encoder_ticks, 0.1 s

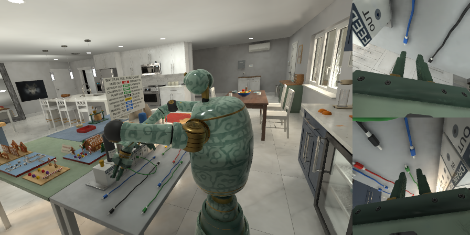R joints 106 0 -126 67 -114 106 -57, 538 -120 99, -3 -49 -87, 100 -7 1, 24. L joints 112 28 -129 98 -135 94 -46, 539 260 105, 23 49 -84, -97 8 -22, 24. Torso joints 309. Base. Camera -153 829 654, 42 -86 -27, -90 -42 -8
3249,2052,617,2808,746,3258,1395,24,3320,2363,579,3165,510,3122,1526,24,309,0,0,2048

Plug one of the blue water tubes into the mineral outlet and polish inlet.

3248,2056,617,2809,746,3255,1394,24,3319,2357,580,3161,512,3124,1525,24,309,-5,15,2048
